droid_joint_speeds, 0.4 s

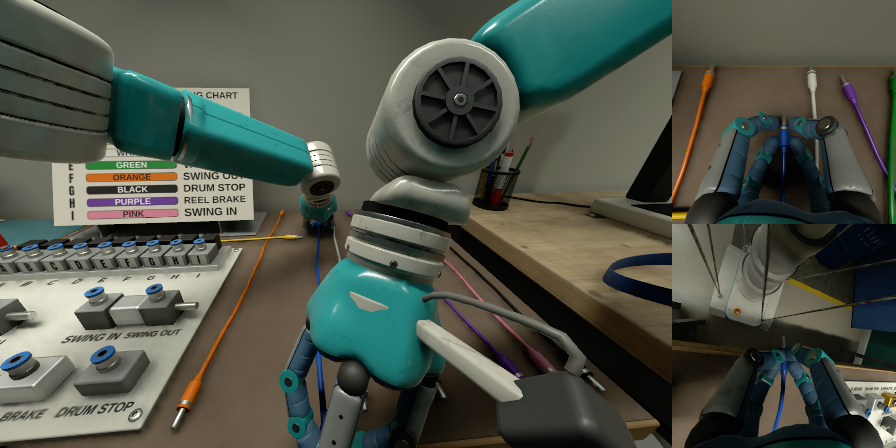R joints 95 29 -103 115 111 -42 19, 236 0 53, -39 26 -88, 40 91 10, 4, tips 0 -4 122, 6 0 122, 0 13 121, -13 0 121. L joints 80 6 -92 39 47 -49 -147, 690 43 19, 69 6 -72, 56 -66 49, 20, tips 0 17 123, 17 0 123, 0 -17 123, -17 0 123. Torso joints 485. Base. Head 0 25. Camera 168 0 249, 91 0 -42, 0 -100 0

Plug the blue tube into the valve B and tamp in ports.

[0.00, 0.00, 0.00, 0.00, 0.00, 0.00, 0.00, 1.00, 0.000, 0.000, 0.000, 0.000, 0.000, 0.000, 0.000, 0.000, 0.000, 0.000, 0.000, 0.000, 0.00, 0.00, 0.00, 0.00, 0.00, 0.00, 0.00, 0.90, 0.000, -0.014, 0.000, -0.015, 0.000, 0.000, 0.000, -0.007, 0.000, -0.009, 0.000, -0.001, 0.000, 0.000, 0.000, 0.000, 0.00, 0.00]
